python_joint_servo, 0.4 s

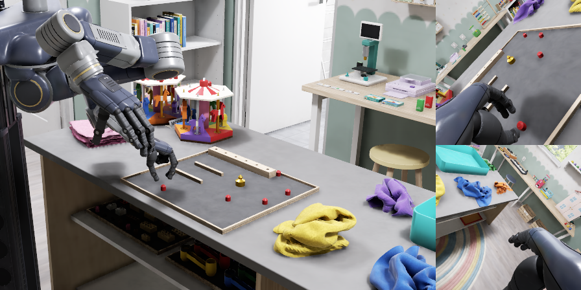R joints 3 106 62 109 -76 -112 -86, 297 -470 386, 2 0 -100, 94 -34 2, 96, tips 15 -12 123, 21 106 124, 4 106 125, -13 107 122, -28 104 102. L joints 77 29 -138 125 -23 -103 85, 306 140 55, 8 4 -100, -89 -44 -9, 23, tips 14 -27 125, 24 -66 126, 6 -66 125, -9 -40 66, -21 -39 60. Torso joints 576. Base. Camera 502 -1612 816, -2 94 -35, 100 3 2
right.servo_j([0.060, 1.846, 1.075, 1.902, -1.328, -1.960, -1.505])
right.gripper.move(0.096)
right.move_thumb(0.015, -0.012, 0.123)
right.move_index(0.021, 0.106, 0.124)
right.move_middle(0.004, 0.106, 0.125)
right.move_ring(-0.013, 0.107, 0.122)
right.move_little(-0.028, 0.104, 0.102)
left.servo_j([1.348, 0.507, -2.401, 2.188, -0.393, -1.791, 1.481])
left.gripper.move(0.023)
left.move_thumb(0.014, -0.027, 0.125)
left.move_index(0.024, -0.066, 0.126)
left.move_middle(0.006, -0.066, 0.125)
left.move_ring(-0.009, -0.040, 0.066)
left.move_little(-0.021, -0.039, 0.060)
torso.move(0.576)
base.move(0.000, 0.000, 0.000)

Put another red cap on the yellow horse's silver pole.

right.servo_j([0.060, 1.846, 1.075, 1.901, -1.328, -1.961, -1.505])
left.servo_j([1.358, 0.535, -2.461, 2.112, -0.393, -1.711, 1.563])
left.gripper.move(0.011)
left.move_thumb(0.015, -0.034, 0.125)
left.move_index(0.024, -0.060, 0.126)
left.move_middle(0.006, -0.061, 0.125)
left.move_ring(-0.010, -0.040, 0.066)
left.move_little(-0.021, -0.039, 0.059)
